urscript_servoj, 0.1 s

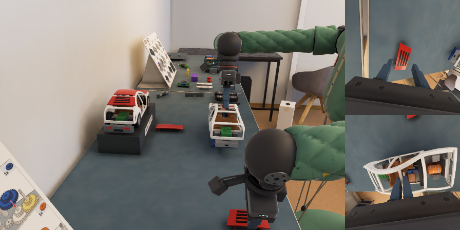R joints 86 2 -83 104 -93 83 -92, 545 324 979, -6 25 -97, 22 -94 -25, 5. L joints 75 112 -86 103 121 -78 -2, 414 783 917, 10 -45 -89, 19 -87 46, 52. Torso joints 608. Camera 418 1312 1336, 29 -88 -38, -95 -32 1
servoj([1.4937, 0.0377, -1.4504, 1.8120, -1.6176, 1.4421, -1.6001]) # right
rq_move(242) # right
servoj([1.3132, 1.9508, -1.5070, 1.7984, 2.1035, -1.3685, -0.0353]) # left
rq_move(135) # left
set_torso([0.608])

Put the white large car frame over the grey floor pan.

servoj([1.4926, 0.0375, -1.4512, 1.8117, -1.6177, 1.4407, -1.6010]) # right
rq_move(255) # right
servoj([1.3137, 1.9524, -1.5050, 1.8008, 2.1031, -1.3697, -0.0336]) # left
